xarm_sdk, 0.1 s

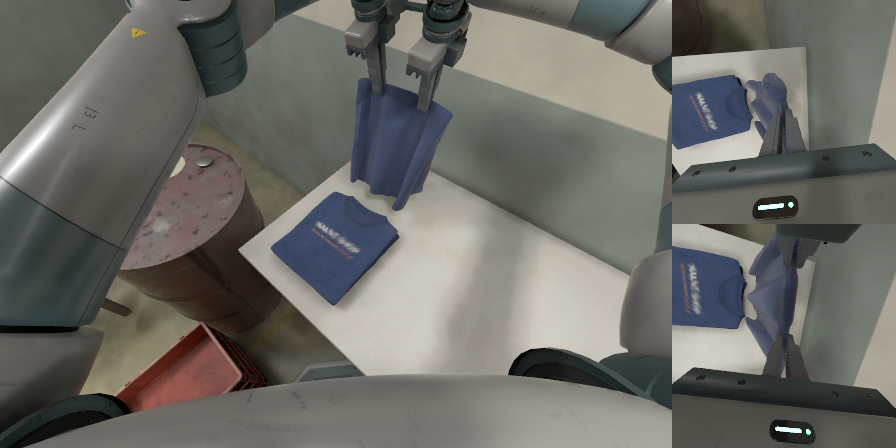R 683 -270 1231, 26 -19 -95, 65 -69 32, 7. L 776 -177 1230, 18 -27 -95, 68 -67 32, 7. Base. Head -5 55. Camera 130 -9 1558, 57 -5 -82, -9 -100 0
right.set_servo_cartesian([683.3, -269.9, 1230.8, 161.4, -3.5, 44.1])
right.set_gripper_position(46)
left.set_servo_cartesian([776.2, -177.2, 1230.5, 161.5, 3.3, 44.3])
left.set_gripper_position(48)
base.move(0.0, 0.0, 0.0)
head.move(-5.1, 55.0)

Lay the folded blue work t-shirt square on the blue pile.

right.set_servo_cartesian([686.6, -272.3, 1225.4, 161.0, -3.4, 44.5])
right.set_gripper_position(48)
left.set_servo_cartesian([778.7, -179.5, 1225.1, 161.0, 3.2, 44.5])
left.set_gripper_position(51)
base.move(0.0, 0.1, 0.0)
head.move(-5.2, 54.9)
